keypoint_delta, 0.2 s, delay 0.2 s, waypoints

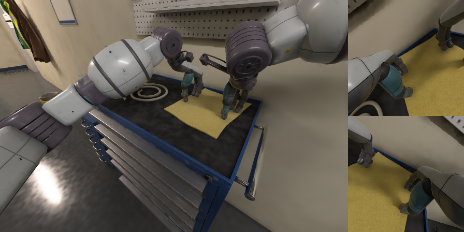R 212 264 408, -4 100 4, 71 0 71, 54, tips 21 21 153, 30 95 154, 5 95 154. L 80 264 538, 3 100 -4, -71 0 -71, 53, tips 22 -21 153, 30 -95 155, 6 -95 154. Camera 1246, 0 58 82, 100 0 0

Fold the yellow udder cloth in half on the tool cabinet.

R500503501503499502496500496t500502500i500496500m500497500 L501505502501499500495500494t500497500i500503500m500503500
